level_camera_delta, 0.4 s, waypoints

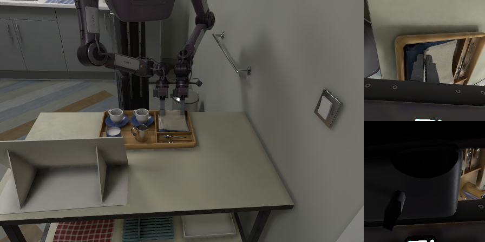R -47 716 1059, 5 86 -50, 9 -51 -86, 3. L 50 715 1071, 5 86 -50, 9 -51 -86, 3. Base. Camera 758, 4 58 81, 100 -7 0

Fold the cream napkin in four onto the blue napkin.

R500503503500500500501 L499503502500500500501 B500500500
